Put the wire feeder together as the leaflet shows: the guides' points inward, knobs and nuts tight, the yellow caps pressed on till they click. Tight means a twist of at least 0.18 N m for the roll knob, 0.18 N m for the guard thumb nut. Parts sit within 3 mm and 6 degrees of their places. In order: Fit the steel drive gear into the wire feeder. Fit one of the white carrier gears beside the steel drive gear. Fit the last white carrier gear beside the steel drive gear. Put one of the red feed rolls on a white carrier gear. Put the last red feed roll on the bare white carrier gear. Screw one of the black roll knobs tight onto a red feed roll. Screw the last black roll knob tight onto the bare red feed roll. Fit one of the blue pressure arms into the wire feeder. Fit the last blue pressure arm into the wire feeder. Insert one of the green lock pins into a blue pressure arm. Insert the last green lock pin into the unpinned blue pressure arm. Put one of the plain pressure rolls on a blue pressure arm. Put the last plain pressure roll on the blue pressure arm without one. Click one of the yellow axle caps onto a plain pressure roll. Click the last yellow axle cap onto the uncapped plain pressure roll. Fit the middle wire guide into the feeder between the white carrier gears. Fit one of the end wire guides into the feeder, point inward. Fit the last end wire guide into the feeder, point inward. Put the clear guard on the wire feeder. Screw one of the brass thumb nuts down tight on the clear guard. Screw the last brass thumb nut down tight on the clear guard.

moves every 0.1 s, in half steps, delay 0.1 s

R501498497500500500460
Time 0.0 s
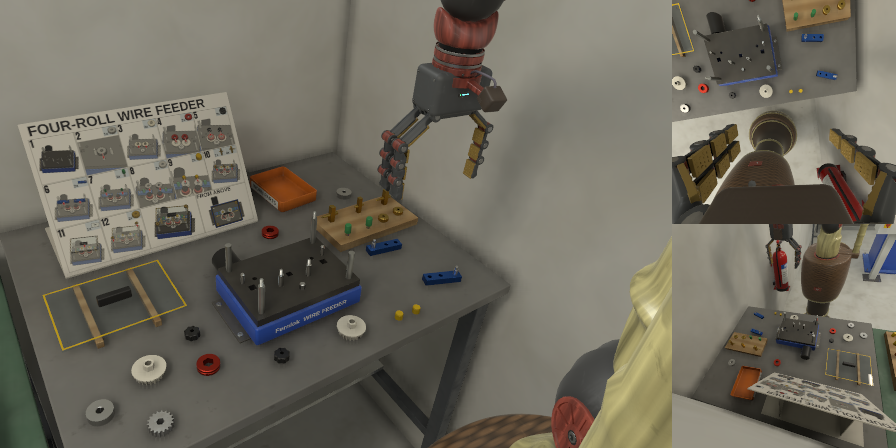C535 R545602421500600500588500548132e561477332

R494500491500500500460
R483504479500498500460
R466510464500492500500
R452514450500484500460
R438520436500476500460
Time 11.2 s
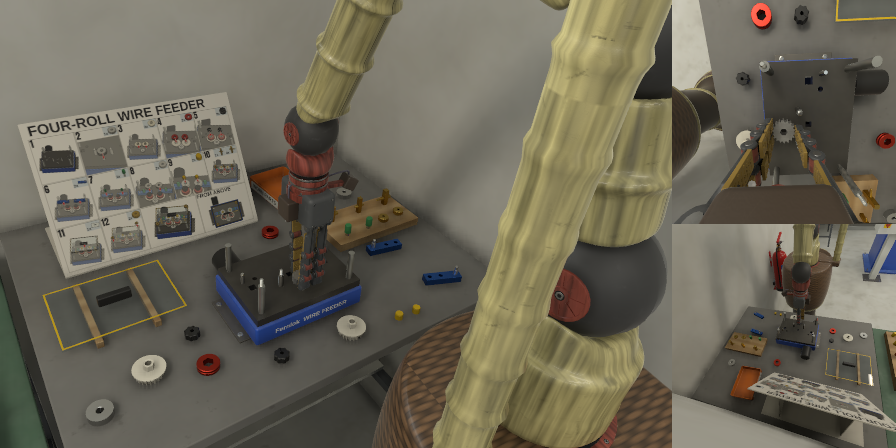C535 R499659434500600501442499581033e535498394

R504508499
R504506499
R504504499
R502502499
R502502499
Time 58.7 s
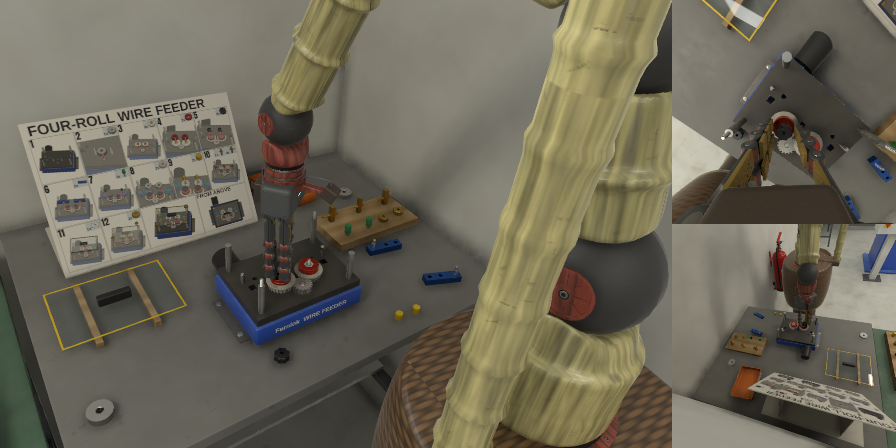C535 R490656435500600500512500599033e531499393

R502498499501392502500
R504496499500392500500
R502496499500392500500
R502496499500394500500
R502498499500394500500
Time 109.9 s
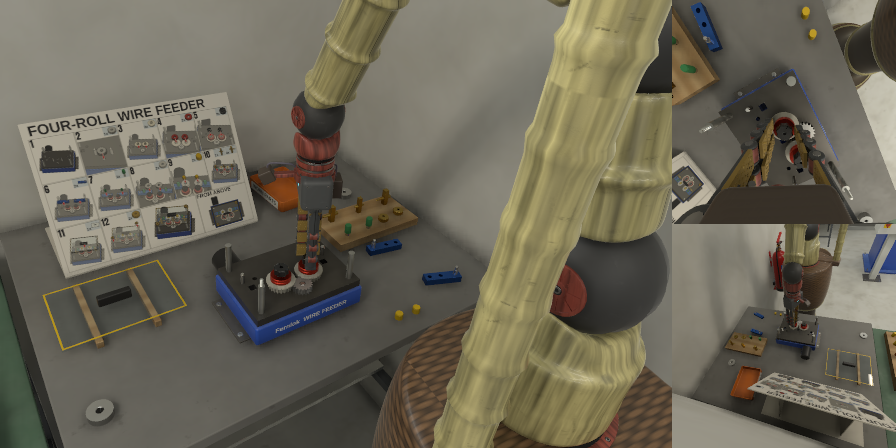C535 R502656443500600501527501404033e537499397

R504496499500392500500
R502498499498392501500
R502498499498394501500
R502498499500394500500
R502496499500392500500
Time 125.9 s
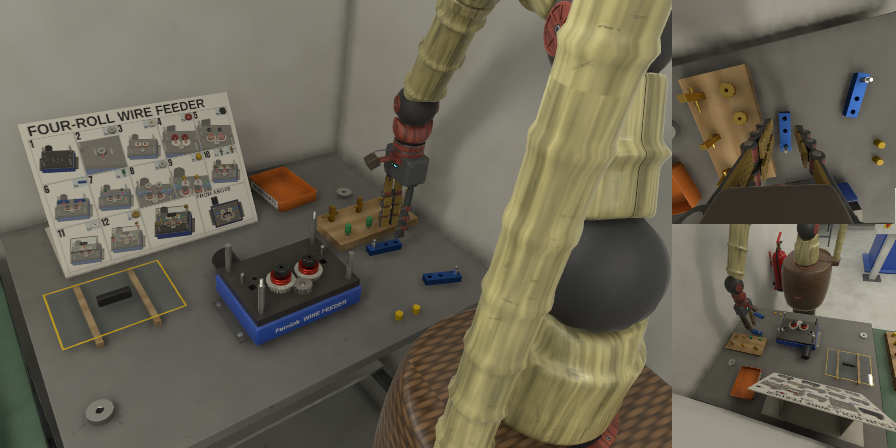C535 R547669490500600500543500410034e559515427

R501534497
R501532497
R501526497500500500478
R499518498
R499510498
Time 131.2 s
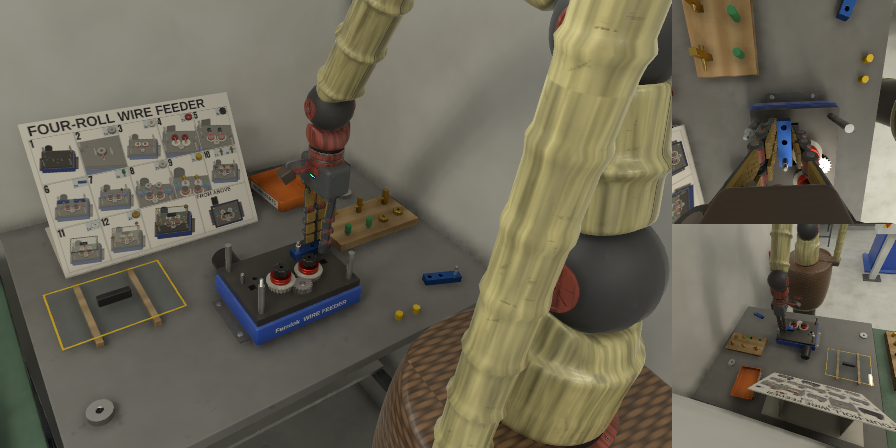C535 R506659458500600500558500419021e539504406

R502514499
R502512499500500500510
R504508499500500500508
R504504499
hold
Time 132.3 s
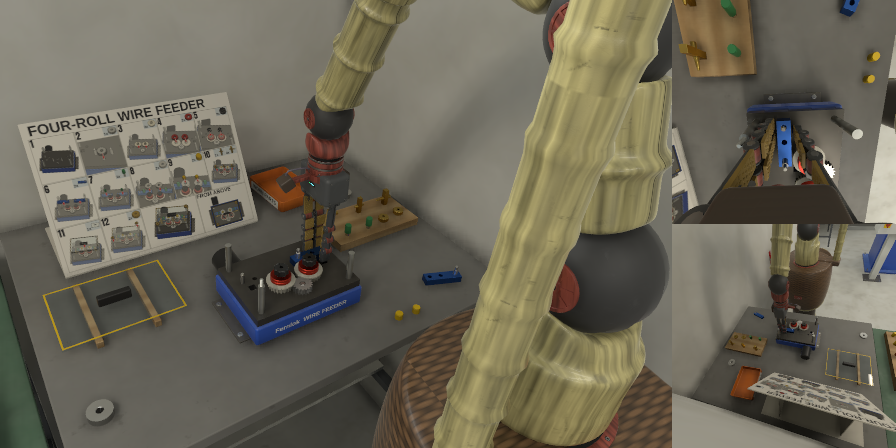C535 R506664458500600500558500419030e537506409

R502458499500500500516
R502432499500502500500
R506416498500504500500
R522418500500508500500
R542434503498510501500
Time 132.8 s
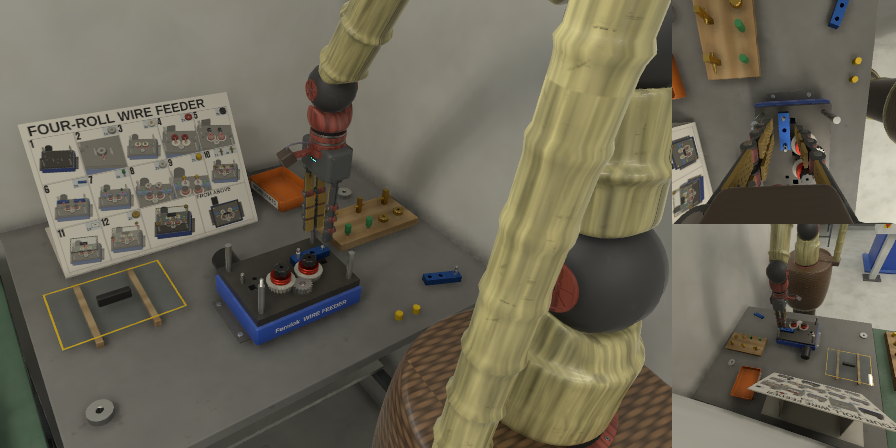C535 R506649458500600501557501418038e541499402

R569468505498514501500
R592502509500516500500
R609528508499516498500
R616538510499518498500
R616544510499520498500
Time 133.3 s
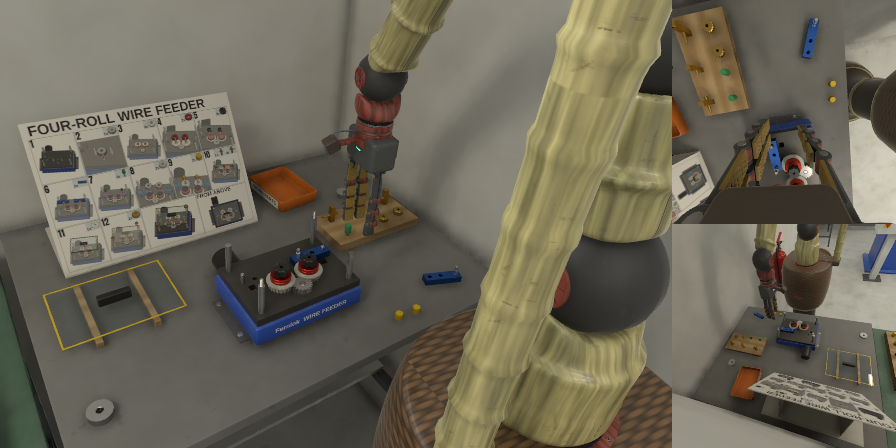C535 R528647460499600500545500411046e552494400

R615544508501518497500
R614544506501518497500
R612546505501518497500
R597544506501514497500
R578540506501510497500
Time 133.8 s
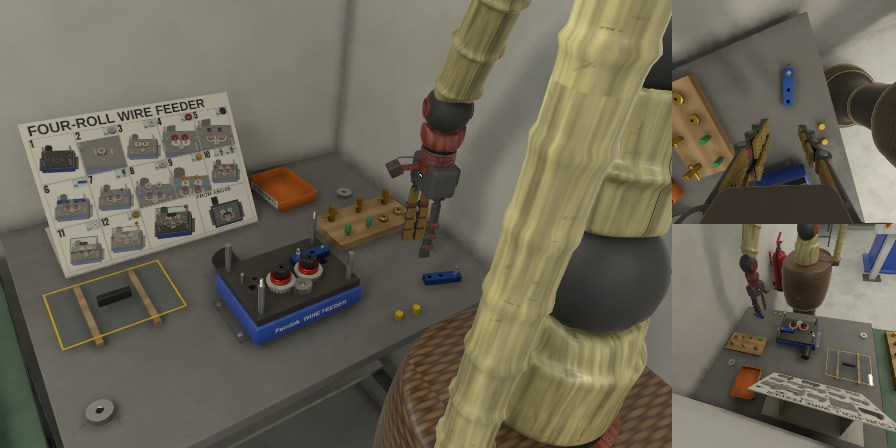C535 R558659463499600500529500404046e565499408

R548534502
R524526501
R508514499
R501504497502500499500
hold
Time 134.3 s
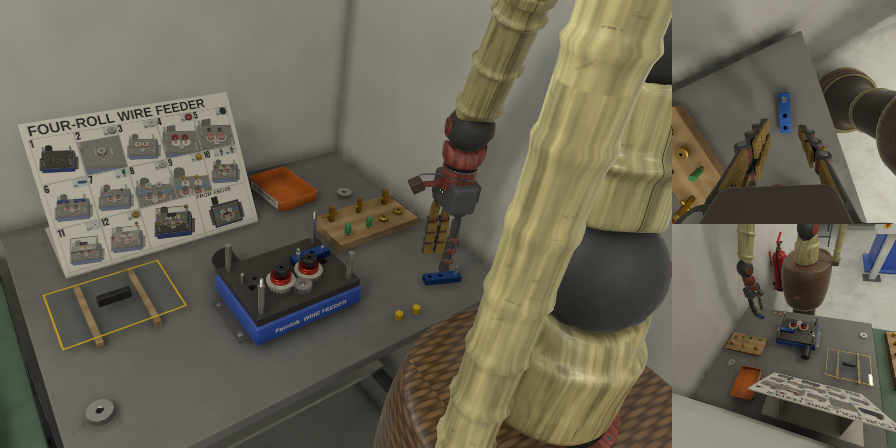C535 R568667464500600500526500403046e570504414

hold
hold
hold
R497496497
hold
R497498497
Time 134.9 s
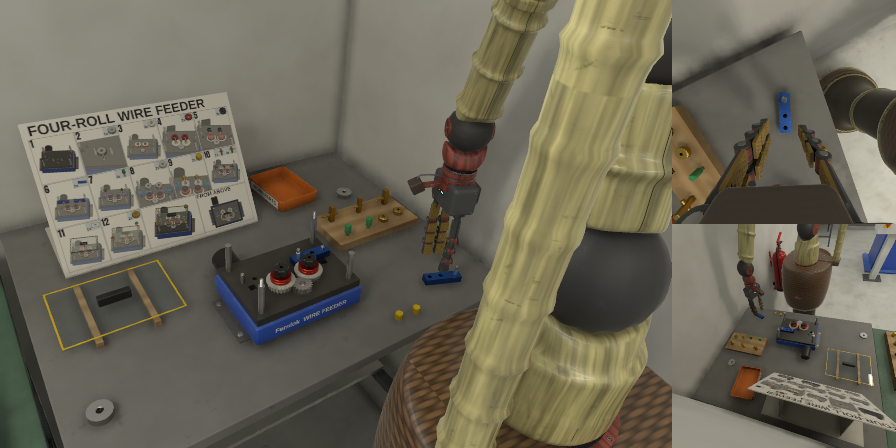C535 R567667464500600500526500403046e570504414

R499498498
hold
hold
R503508497
R502522495
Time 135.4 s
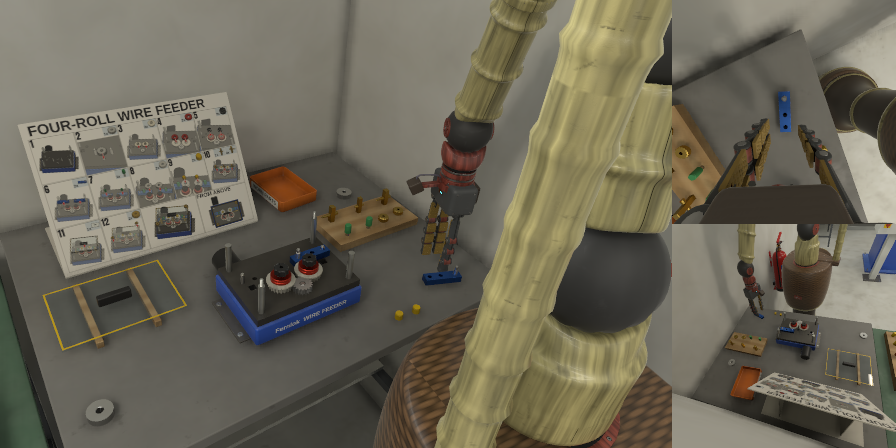C535 R567667464500600500526500403046e570504414

R502532495
R501534497
R502530499
R501526497500500500466
R499520498
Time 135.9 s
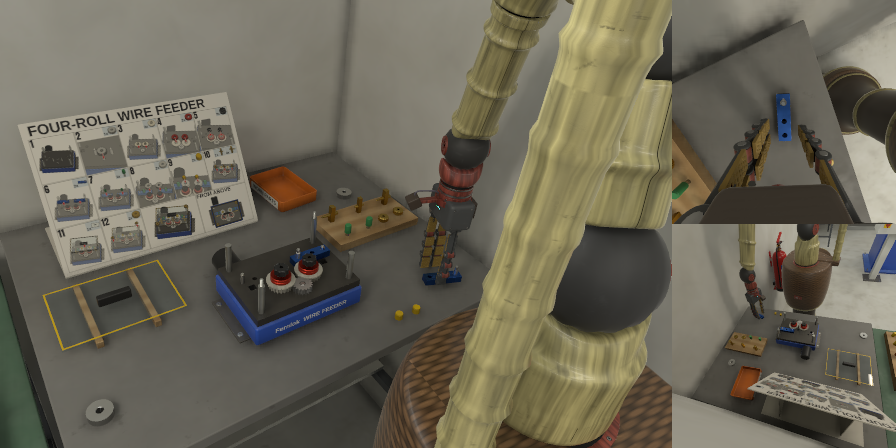C535 R568676463500600500526500403046e570510419

R499516496
R499508498
hold
hold
hold
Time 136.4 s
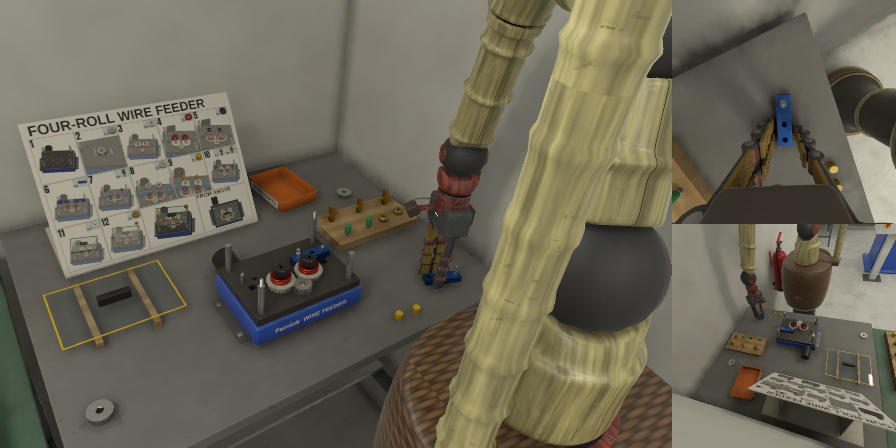C535 R568679463500600500526500403028e570513422

hold
hold
R499478498
R497460497
R484444493
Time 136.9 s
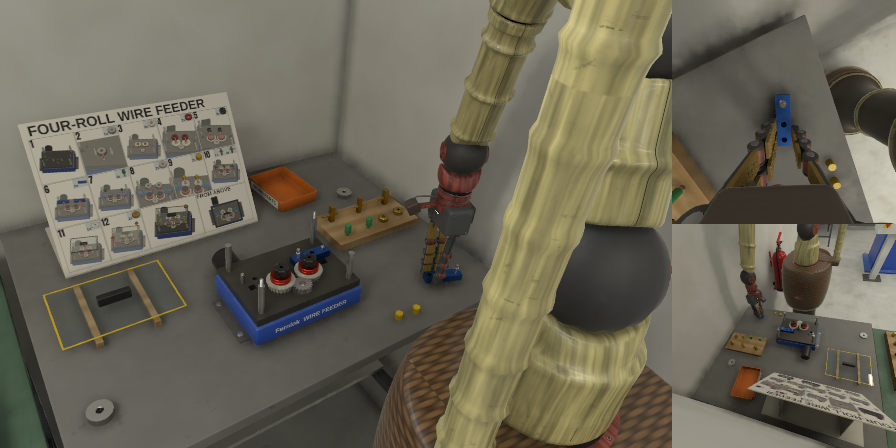C535 R567677464500600500526500403021e570512421

R468440485
R446430483500498500500
R428426477500494500500
R419422474498492501500
R414422474498488501500
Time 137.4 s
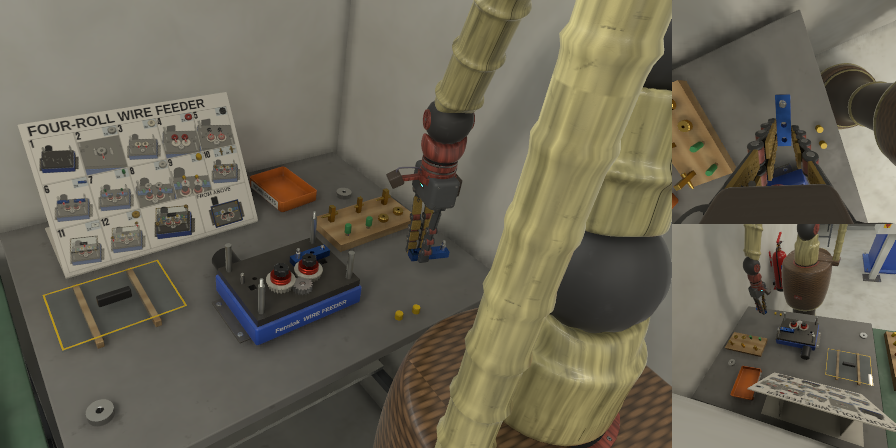C535 R555660459501600501528501404021e565500409

R412426473498486501500
R408436470498486501500
R399456469499486503500
R392476468499486503500
R390488467499486503500
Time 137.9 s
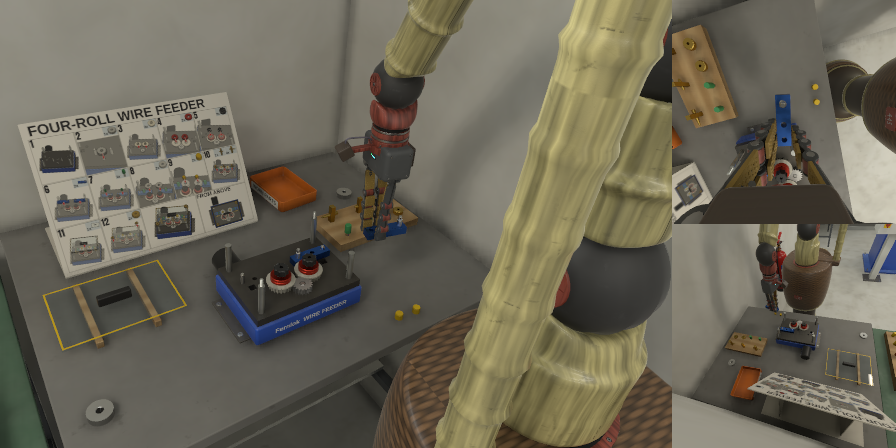C535 R529644452501600501540501408021e555491394

R388494467499486503500
R390498467499486503500
R390498467499486503500
R389498465499486503500
R390496467499486503500
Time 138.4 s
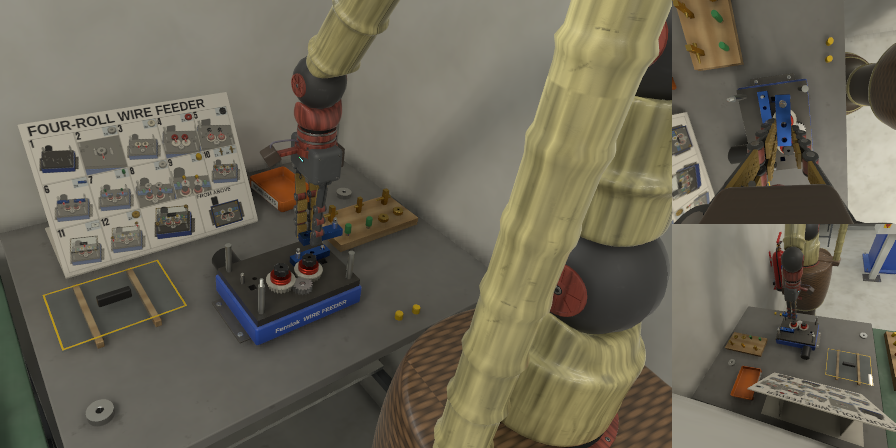C535 R499644443501600501551500414021e542492391

R397500468499490503500
R407504472499492503500
R434518479
R461532488499498503500
R483546494
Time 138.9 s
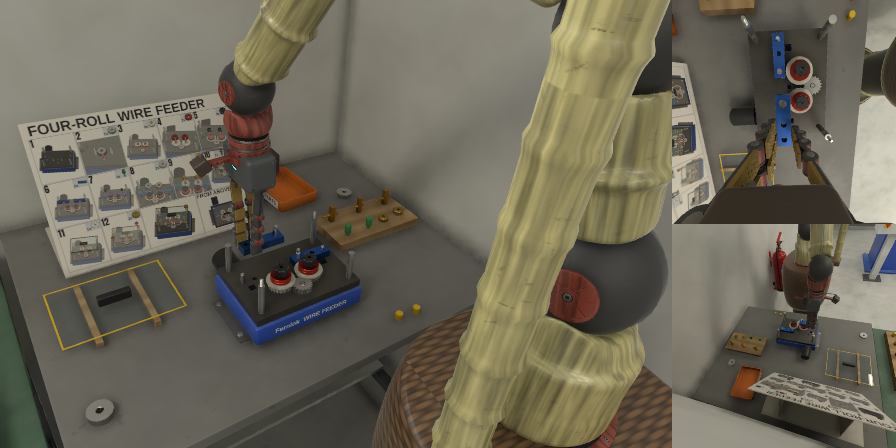C535 R475647436501600501558500418021e528497390

R497548499
R502538499
R504522499
R502508499
hold
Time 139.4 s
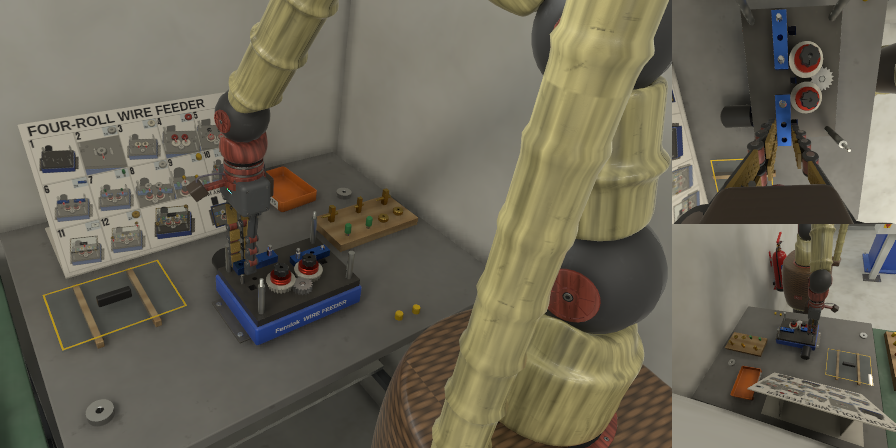C535 R473657436500600500558500419021e523503393

hold
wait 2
R504496500
R506496500
hold
hold
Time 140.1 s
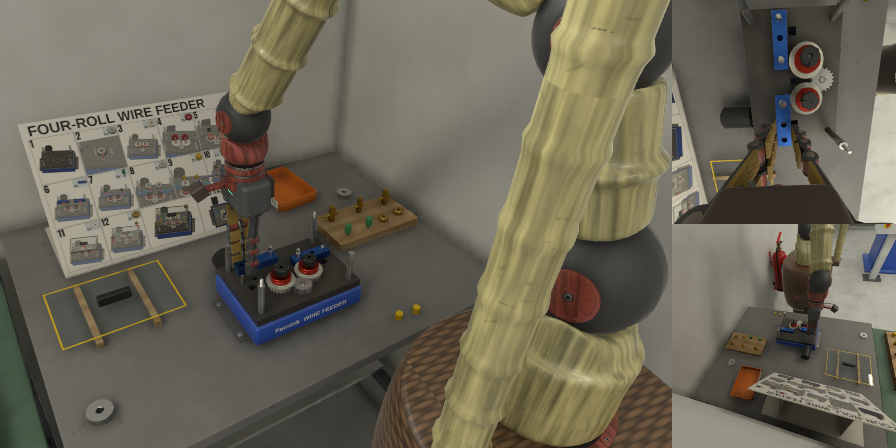C535 R474657436500600500558500419021e523503394

hold
R503498501500498500500
R503502501
R503506501
R502506499
R502506499
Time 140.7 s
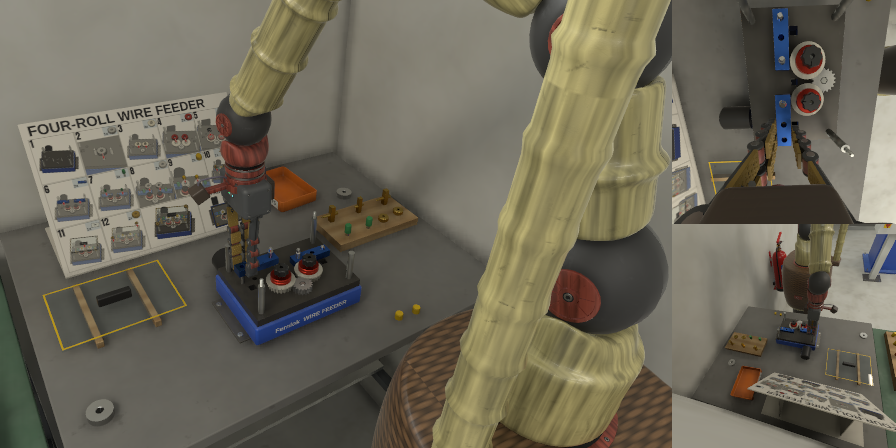C535 R474658436500600500559500419021e522504394

R504504499
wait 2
R502496499
hold
R502498499
R502504499
R502510499
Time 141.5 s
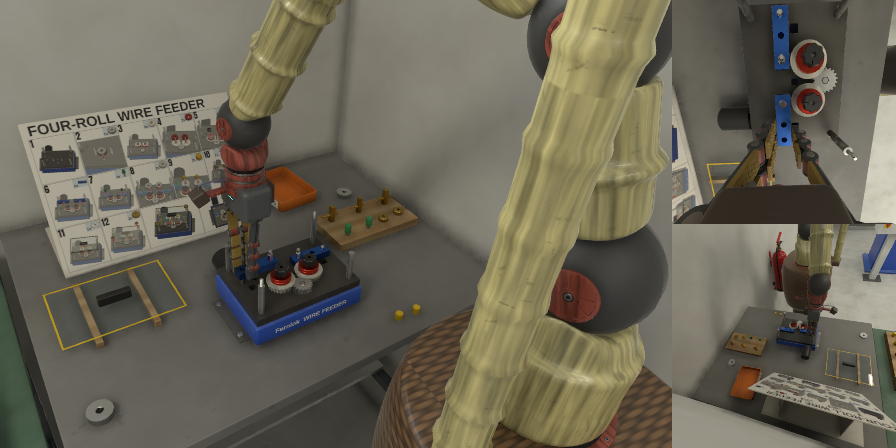C535 R474660436500600500559500419021e521505395

R502512499
R502512499501500502510
R502508499501500502507
R503504501
hold
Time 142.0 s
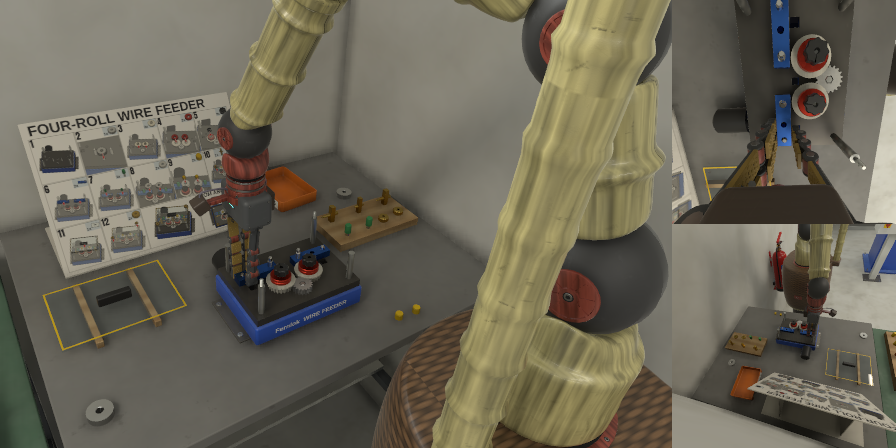C535 R474664436500600500559500419022e520507396

R504498499
hold
hold
hold
hold
R502478499
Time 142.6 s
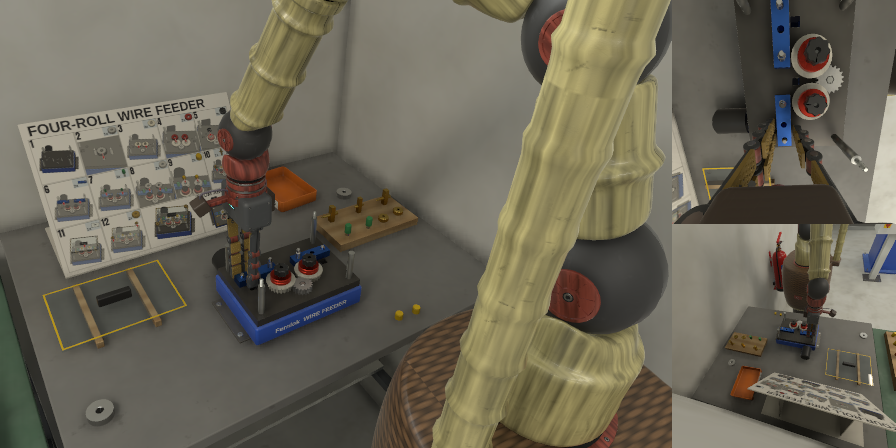C535 R474664436500600500559501419029e520508396

R504458499500500500510
R504434500
R511420506
R526420526500498500500
R543434549
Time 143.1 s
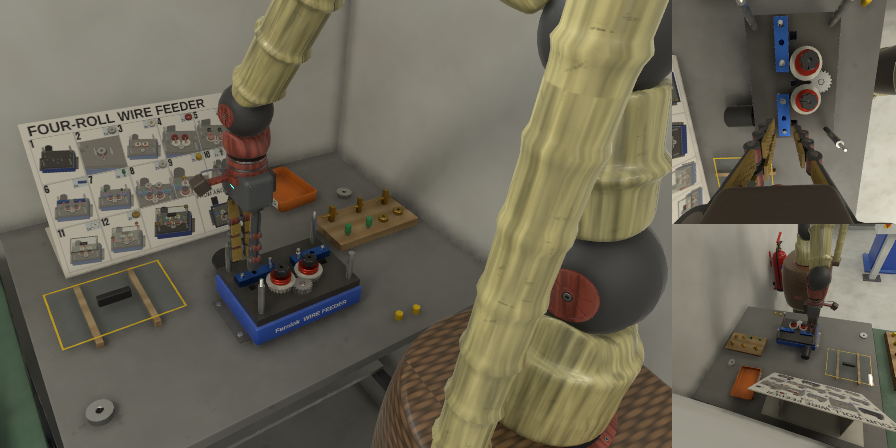C535 R475652437499600501559501419029e526500392

R563456572497496499500
R573474587
R579484591499496498500
R579488591502496499500
R579490591502496499500
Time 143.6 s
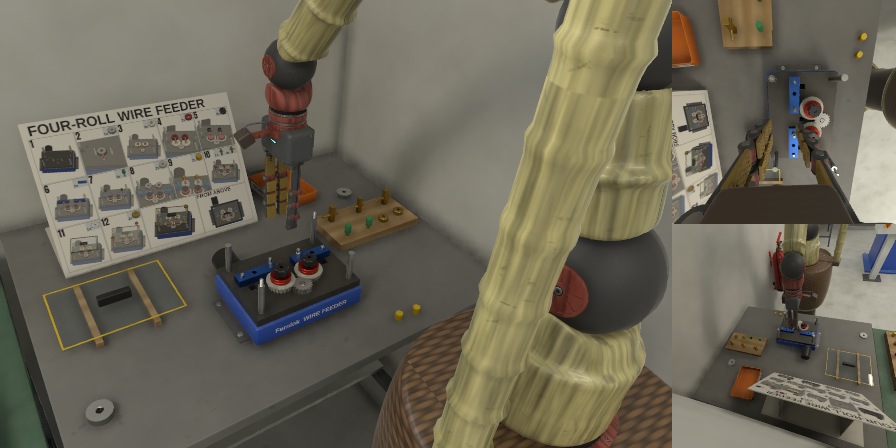C535 R490641456499600499561500421038e537496398

R581496590501496497500
R579508589501494497500
R575526586
R567552577502496499500
R556572566
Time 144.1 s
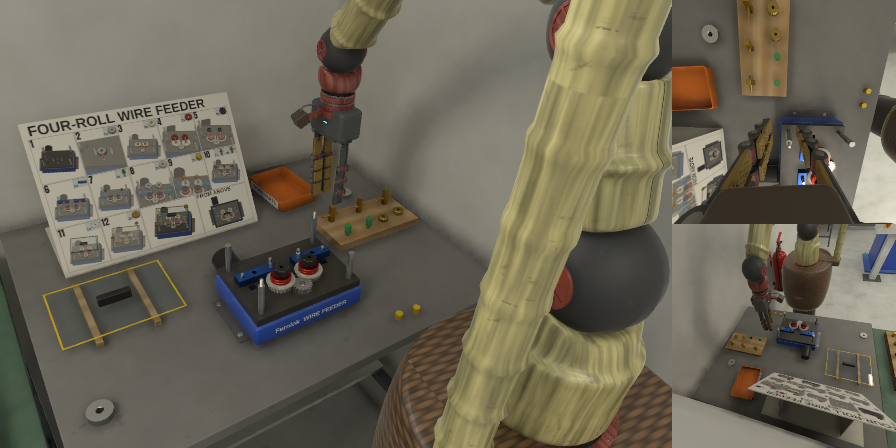C535 R511643480500600499564499423039e545501411

R543578549504496499500
R531568535
R519552516
R509534507
R503516501
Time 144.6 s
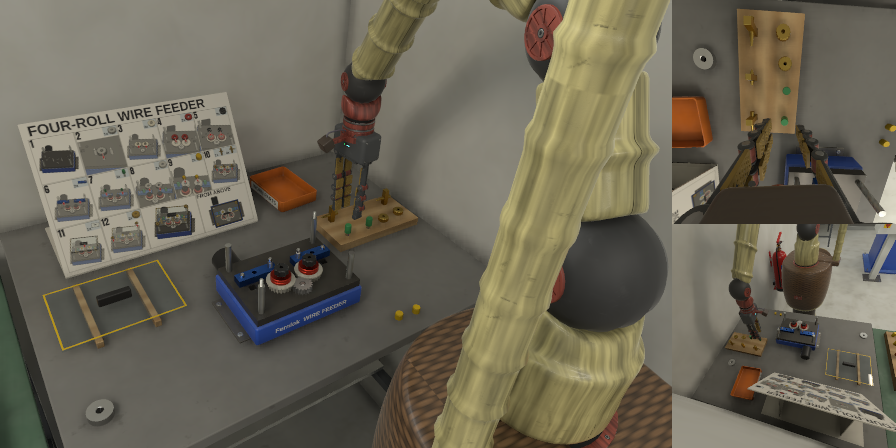C535 R521661493500600499566500425038e547514425

hold
R499498498
hold
hold
hold
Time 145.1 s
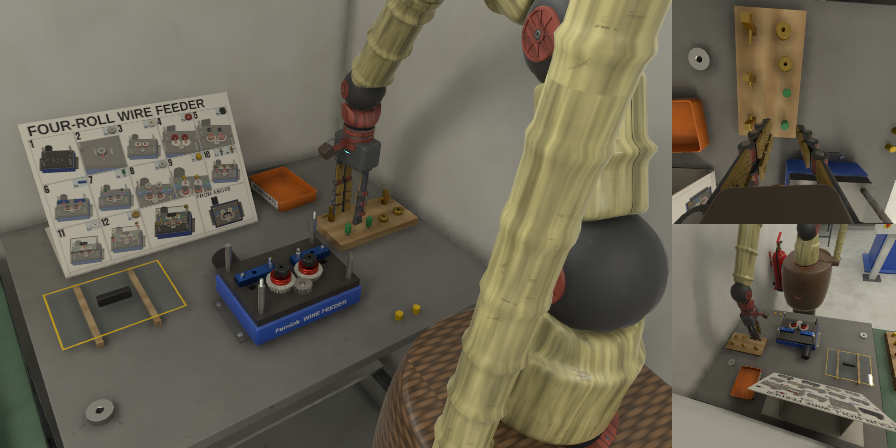C535 R522664493500600500566500425039e546516426

hold
R499496498
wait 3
R503508497
R505522496
R505530496
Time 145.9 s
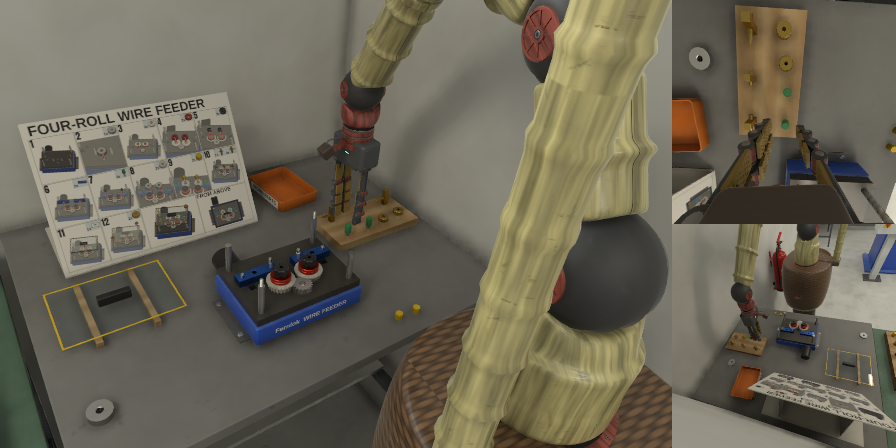C535 R521665493500600501566500425039e546516426

R504528499500500500469
R501522497
R501514497
R501506497
hold
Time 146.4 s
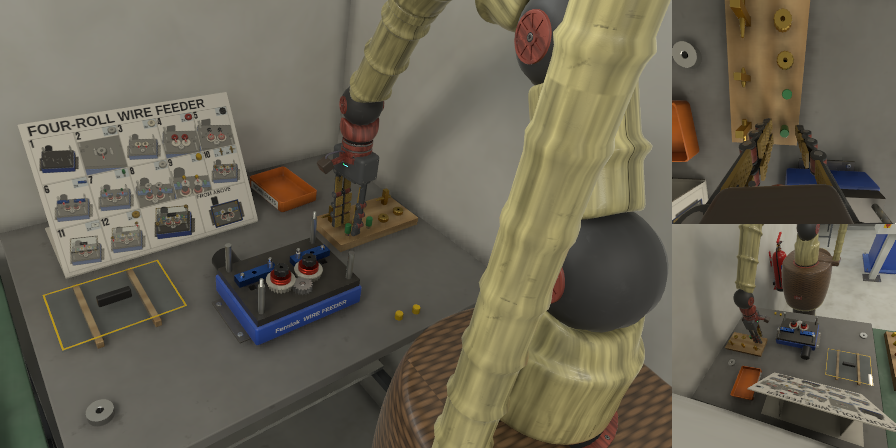C535 R522672493500600500566500425033e545521429

hold
hold
hold
hold
R501484497
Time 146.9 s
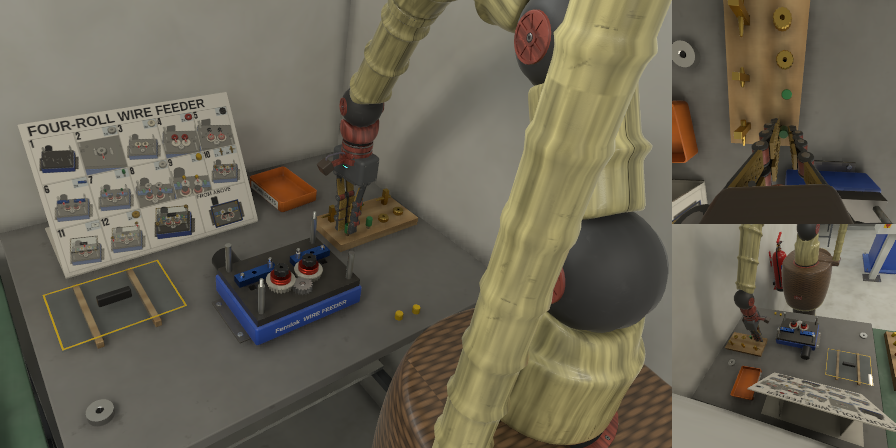C535 R522672493500600500566500425013e545521429

R501470497
R502460499
R501454497
R500442494
R495426487
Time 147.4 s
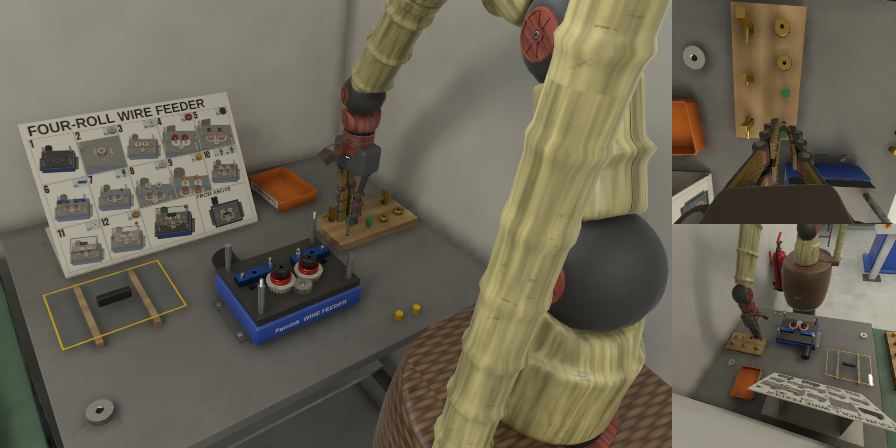C535 R522665493500600501566500425012e546516426

R486412469
R476406449
R468406435498502501500
R465412430
R459432419
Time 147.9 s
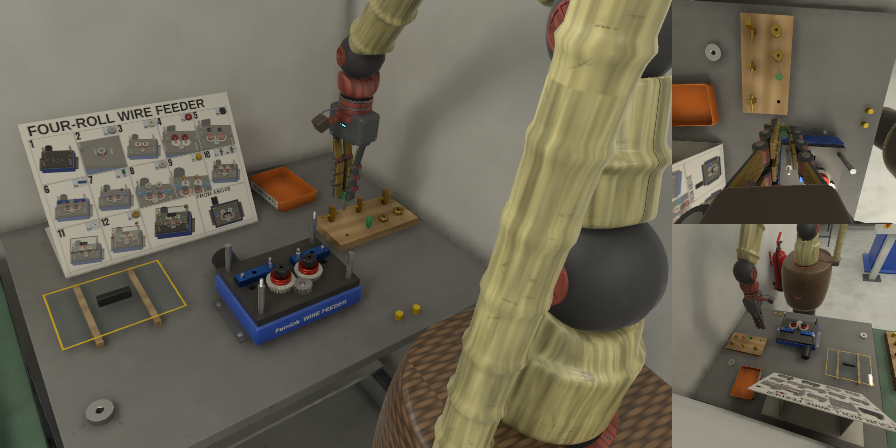C535 R517643483500600501566501425012e548501411

R454456411
R453486409
R458512416
R471546438498502501500
R483568468
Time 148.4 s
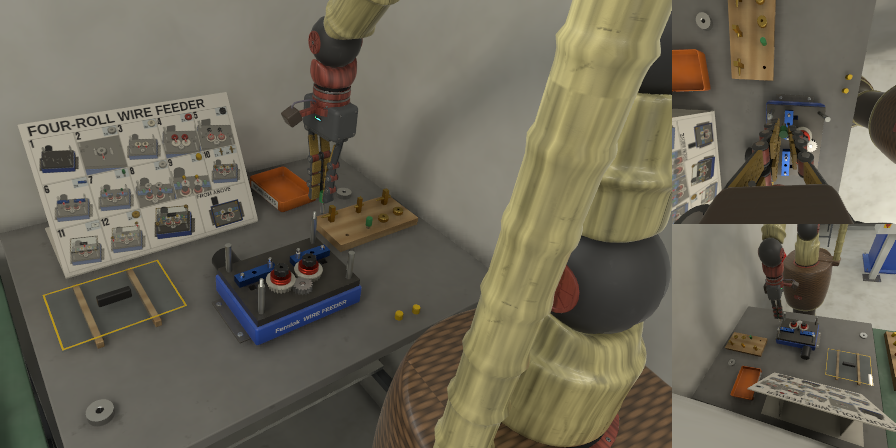C535 R505635460500600501566500424012e545492395

R495570487
R501554497
R503534497
R503518497
R503506497
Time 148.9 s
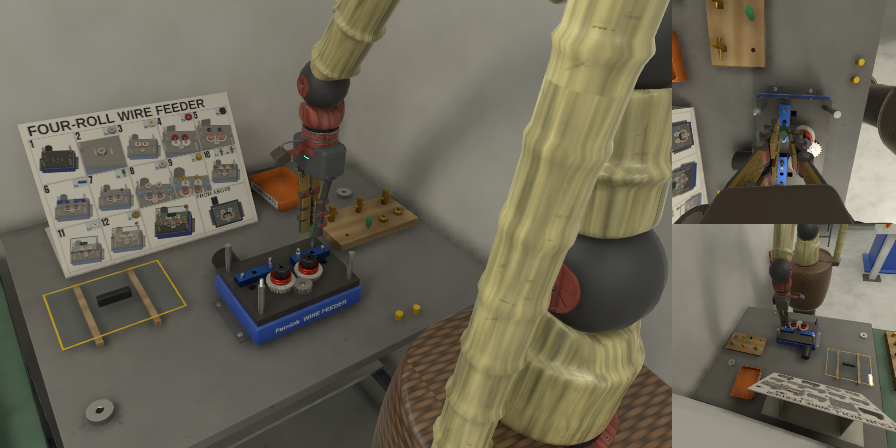C535 R503650456500600500565500424012e540499401

R502500499
hold
hold
hold
hold
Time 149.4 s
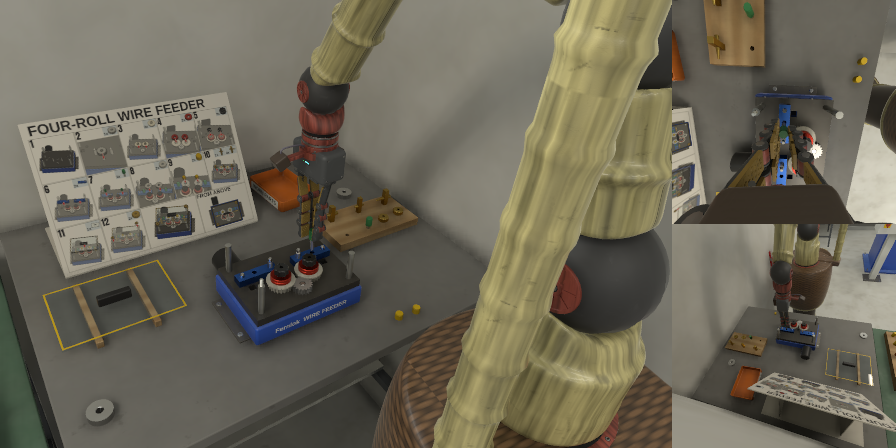C535 R503651456500600500565500424012e539499401

R504496499
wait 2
R504500500
R504504500
R504506499
R504506499
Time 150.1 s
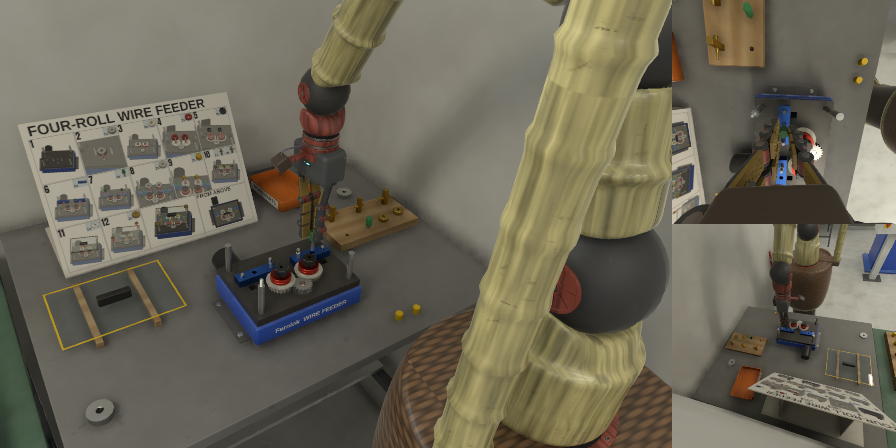C535 R503652456500600500565500424012e539500402

R502506499
R502504499
R504502499
hold
hold
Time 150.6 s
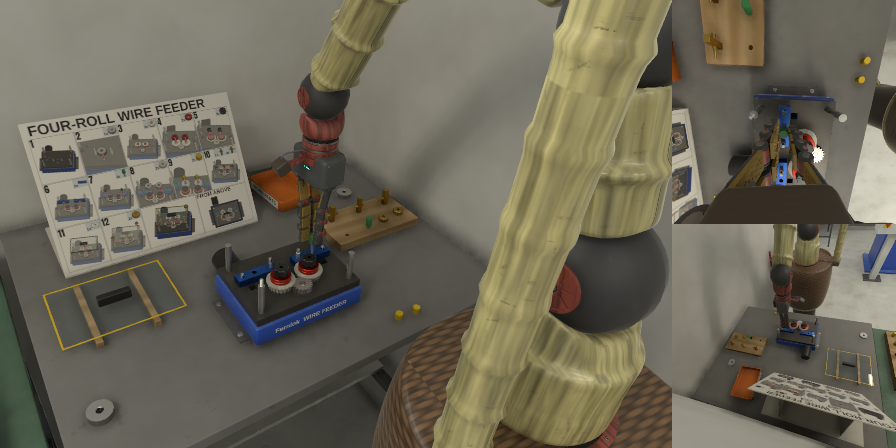C535 R503654456500600500565500424012e539501403

hold
R502504499
R502510499
R502514499
R500512500
R502512499
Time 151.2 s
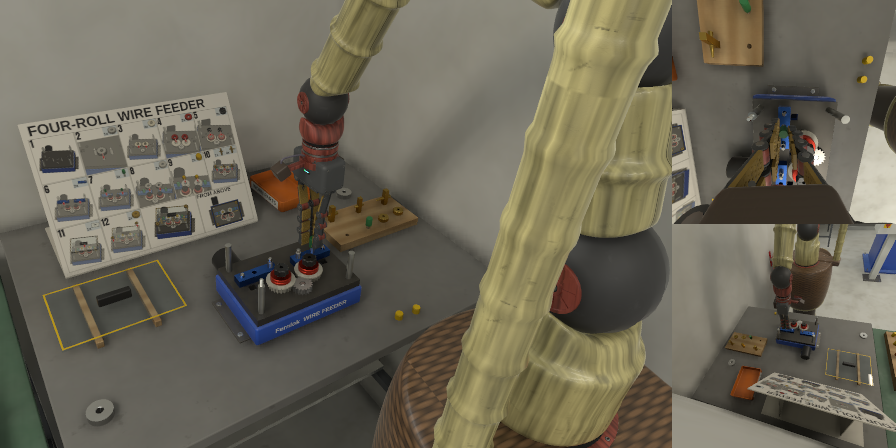C535 R503657456500600500565500424012e538502404

R504510499501500502512
R504508499
R502504499
R502500499
hold
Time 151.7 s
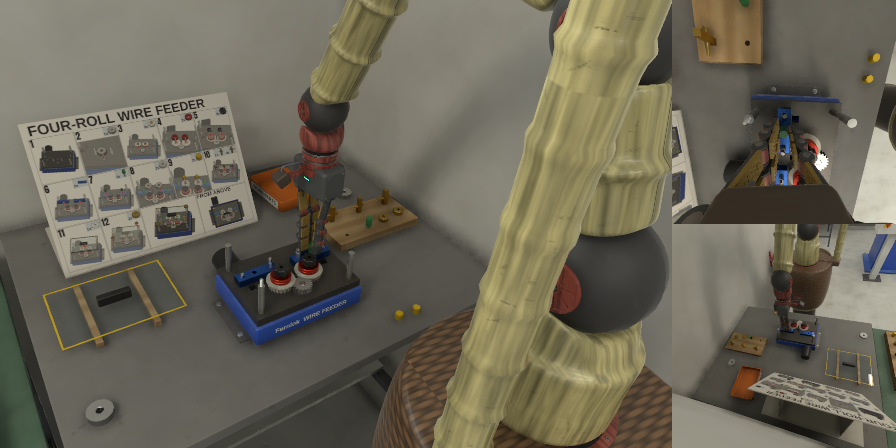C535 R503660456499600500565501424017e537504405

hold
hold
hold
R504478499
R504458499500500500514
R503432503
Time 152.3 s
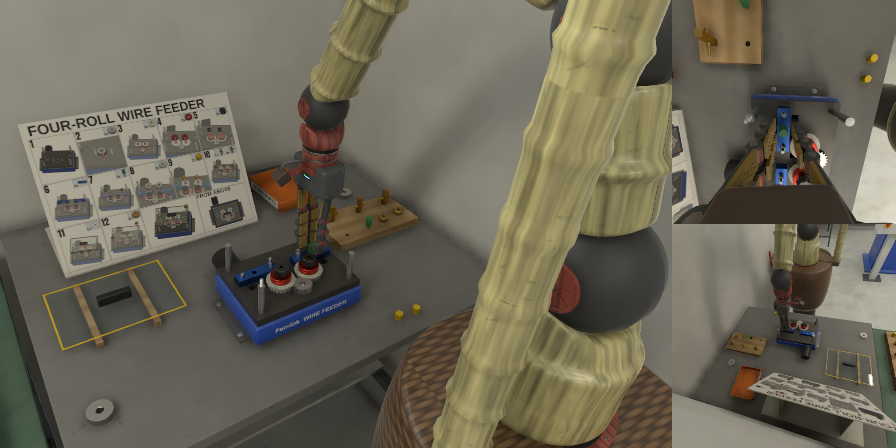C535 R503657456499600500565501424024e538503405

R510418509
R525424531
R542448556499498498500
R557478583
R565504597
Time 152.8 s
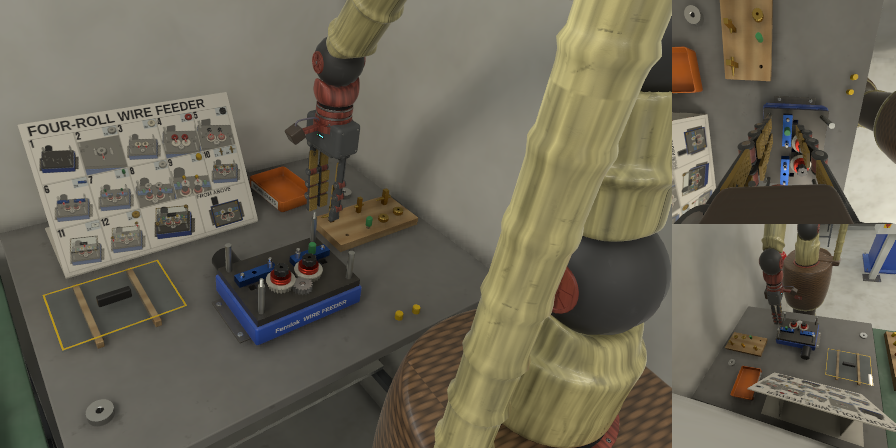C535 R509641465500600501566501425038e545495400

R568530595
R567546592502498499500
R565554588502498499500
R561556583502498499500
R552556572
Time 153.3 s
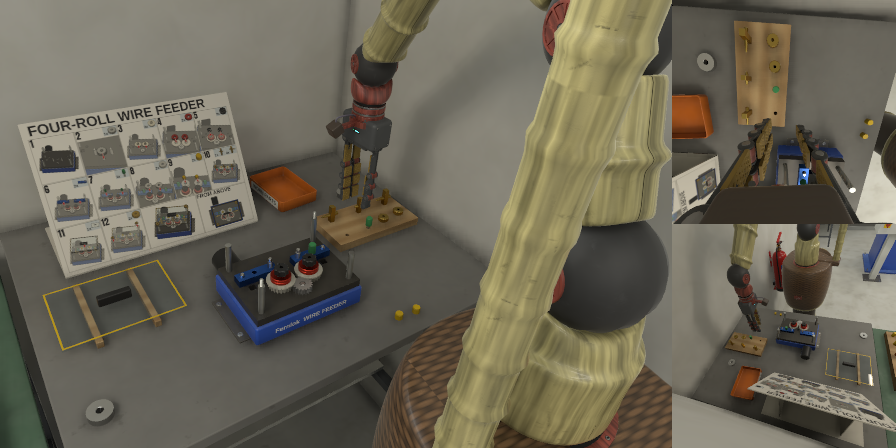C535 R526652491500600499566500425038e550506418

R542550556
R527540535
R512530514
R503516503
hold
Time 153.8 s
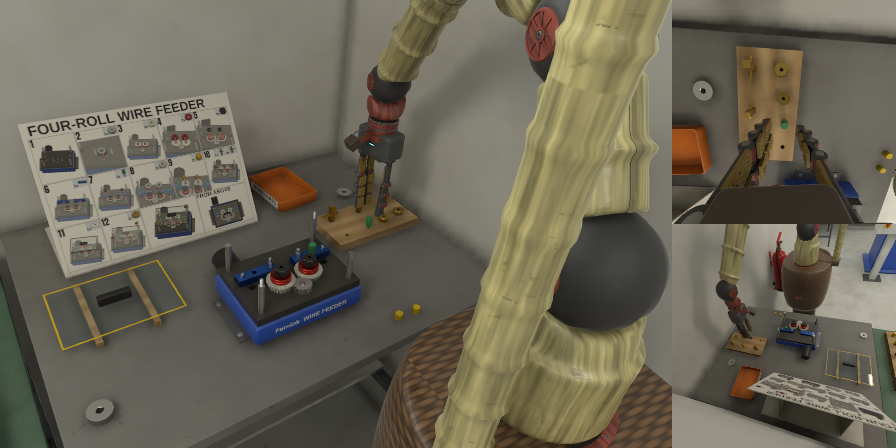C535 R534664502500600499567500425038e553517430

hold
hold
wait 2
R499498498
R497498497
hold
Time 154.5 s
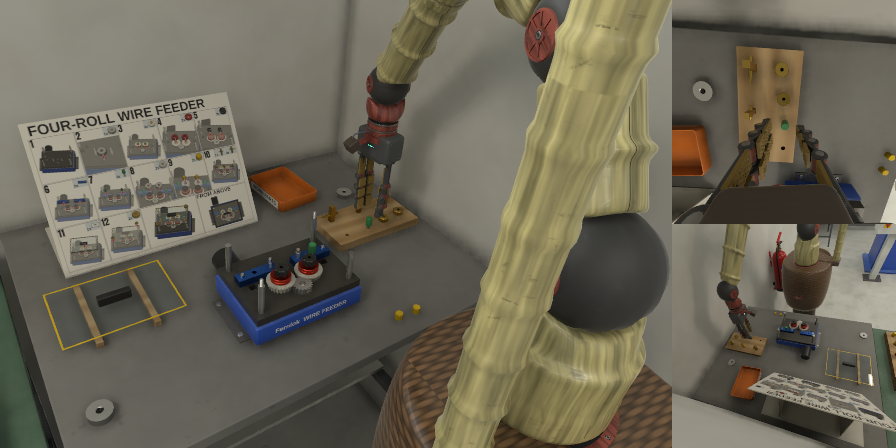C535 R534664502500600500567500425038e553518430

hold
R501496497
hold
R503502497
R505514496
R503526497
R501530497
